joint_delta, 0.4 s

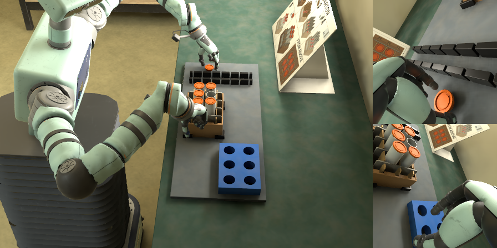R joints 78 87 -43 120 120 -77 33, 483 -213 174, 0 -1 -100, 71 70 0, 23, tips 13 15 105, 12 64 105, 5 37 62. L joints 62 91 -56 120 88 -49 37, 507 277 30, 3 -1 -100, -87 49 -3, 26, tips 13 -13 104, 12 -66 105, 6 -37 62. Torso joints 172. Base. Camera 544 -1227 1146, -6 73 -68, 100 7 -2

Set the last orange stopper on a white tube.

R500500500500500500500501t500500500i500500500m500500500 L497499499499495504500495t500496500i500504500m500500500 B500500500
